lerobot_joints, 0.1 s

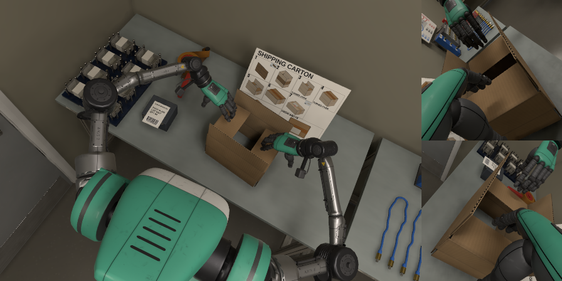R joints 57 55 -43 102 -83 81 137, 465 -182 1063, 2 0 -100, 17 99 0, 96, tips 15 -12 123, 21 105 125, 4 107 126, -13 107 121, -28 105 102. L joints 106 37 -114 74 -31 62 100, 529 92 1060, 0 -13 -99, 12 98 -13, 96, tips 15 12 123, 21 -105 124, 4 -106 125, -12 -107 122, -28 -104 102. Torso joints 329. Base. Camera -67 -82 2122, 41 12 -91, 44 -90 8
{"right_j1.pos": 56.9, "right_j2.pos": 54.6, "right_j3.pos": -43.3, "right_j4.pos": 101.7, "right_j5.pos": -82.8, "right_j6.pos": 80.9, "right_j7.pos": 137.2, "right_grip.pos": 100, "right_thumb_x.pos": 15.0, "right_thumb_y.pos": -12.1, "right_thumb_z.pos": 122.7, "right_index_x.pos": 20.6, "right_index_y.pos": 104.6, "right_index_z.pos": 124.6, "right_middle_x.pos": 4.0, "right_middle_y.pos": 106.5, "right_middle_z.pos": 125.7, "right_ring_x.pos": -12.5, "right_ring_y.pos": 107.2, "right_ring_z.pos": 121.2, "right_little_x.pos": -28.4, "right_little_y.pos": 104.7, "right_little_z.pos": 102.0, "left_j1.pos": 106.1, "left_j2.pos": 36.5, "left_j3.pos": -113.6, "left_j4.pos": 73.9, "left_j5.pos": -30.6, "left_j6.pos": 62.4, "left_j7.pos": 100.3, "left_grip.pos": 100, "left_thumb_x.pos": 15.3, "left_thumb_y.pos": 12.4, "left_thumb_z.pos": 123.0, "left_index_x.pos": 20.7, "left_index_y.pos": -105.4, "left_index_z.pos": 124.3, "left_middle_x.pos": 4.1, "left_middle_y.pos": -106.2, "left_middle_z.pos": 125.4, "left_ring_x.pos": -12.5, "left_ring_y.pos": -107.3, "left_ring_z.pos": 121.7, "left_little_x.pos": -28.0, "left_little_y.pos": -104.4, "left_little_z.pos": 102.1, "t1.pos": 329.4, "forward.pos": 0.0, "left.pos": 0.0, "turn_left.pos": 0.0}

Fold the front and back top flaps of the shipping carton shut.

{"right_j1.pos": 59.8, "right_j2.pos": 55.2, "right_j3.pos": -41.9, "right_j4.pos": 105.5, "right_j5.pos": -82.8, "right_j6.pos": 82.0, "right_j7.pos": 141.2, "right_grip.pos": 100, "right_thumb_x.pos": 15.1, "right_thumb_y.pos": -11.8, "right_thumb_z.pos": 123.4, "right_index_x.pos": 20.6, "right_index_y.pos": 106.4, "right_index_z.pos": 124.5, "right_middle_x.pos": 4.3, "right_middle_y.pos": 106.3, "right_middle_z.pos": 125.9, "right_ring_x.pos": -12.6, "right_ring_y.pos": 107.7, "right_ring_z.pos": 121.2, "right_little_x.pos": -28.3, "right_little_y.pos": 104.7, "right_little_z.pos": 101.9, "left_j1.pos": 111.3, "left_j2.pos": 33.7, "left_j3.pos": -113.9, "left_j4.pos": 74.0, "left_j5.pos": -33.5, "left_j6.pos": 63.7, "left_j7.pos": 103.4, "left_grip.pos": 100, "left_thumb_x.pos": 15.3, "left_thumb_y.pos": 11.7, "left_thumb_z.pos": 122.8, "left_index_x.pos": 20.7, "left_index_y.pos": -106.1, "left_index_z.pos": 124.0, "left_middle_x.pos": 4.1, "left_middle_y.pos": -106.1, "left_middle_z.pos": 125.4, "left_ring_x.pos": -12.7, "left_ring_y.pos": -106.8, "left_ring_z.pos": 121.8, "left_little_x.pos": -27.9, "left_little_y.pos": -104.6, "left_little_z.pos": 102.5, "t1.pos": 329.5, "forward.pos": 0.0, "left.pos": 0.0, "turn_left.pos": 0.0}
